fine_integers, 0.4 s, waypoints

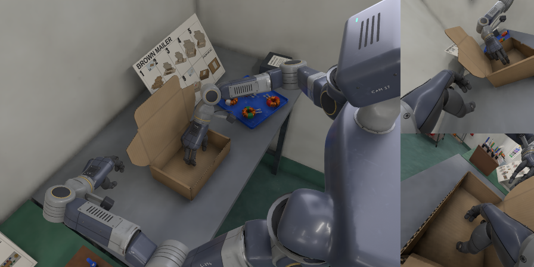R 481 -96 17, 0 0 -100, 12 99 0, 61, tips 15 9 125, 24 84 126, 6 84 125, -10 40 66, -21 39 60. L 625 158 131, 7 -37 -93, -19 91 -38, 30, tips 15 -24 124, 24 -69 125, 7 -69 125, -10 -40 66, -21 -39 59. Base. Camera 105 477 922, 35 -56 -75, -88 -47 -6
48140,-9605,1743,1900,31332,55,6061,1509,858,12487,2360,8407,12590,618,8432,12528,-1006,4004,6602,-2107,3868,5983,62539,15827,13133,-3069,30306,-5969,2956,1503,-2443,12419,2390,-6902,12506,655,-6897,12478,-989,-4013,6581,-2148,-3876,5940,0,0,0

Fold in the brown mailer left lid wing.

48083,-9591,479,1846,31370,109,4193,1604,2481,12355,2359,7660,12515,617,7621,12323,-1006,4004,6300,-2010,3867,5669,62473,11578,12802,-3085,30293,-5889,2887,1435,-2518,12421,2373,-6894,12493,652,-6893,12456,-994,-4004,6584,-2123,-3876,5939,6,11,6
